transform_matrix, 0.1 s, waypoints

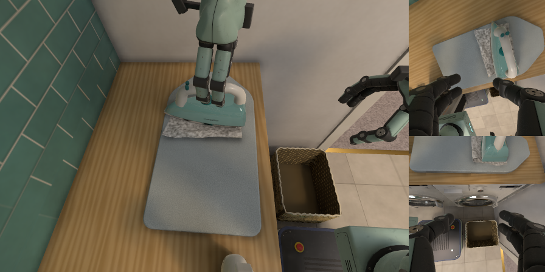R 427 228 159, 9 40 -91, 99 -11 5, 95, tips 0 -60 177, 15 58 179, -15 58 178. L 414 576 289, -10 3 -99, 96 -25 -11, 67, tips 0 45 176, 15 -44 178, -15 -44 178. Camera 97 571 604, 51 7 -86, 6 -100 -5
right matrix: 0.078 0.993 0.093 0.427 0.908 -0.109 0.403 0.228 0.411 0.053 -0.910 0.159; gripper: 0.095; thumb: 0.000 -0.060 0.177; index: 0.015 0.058 0.179; middle: -0.015 0.058 0.178
left matrix: 0.254 0.962 -0.102 0.414 0.967 -0.252 0.032 0.576 0.005 -0.107 -0.994 0.289; gripper: 0.067; thumb: 0.000 0.045 0.176; index: 0.015 -0.044 0.178; middle: -0.015 -0.044 0.178

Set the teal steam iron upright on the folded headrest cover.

right matrix: 0.078 0.993 0.091 0.427 0.906 -0.109 0.410 0.228 0.417 0.050 -0.908 0.159
left matrix: 0.256 0.961 -0.105 0.411 0.967 -0.254 0.028 0.575 0.001 -0.108 -0.994 0.290; thumb: 0.000 0.046 0.176
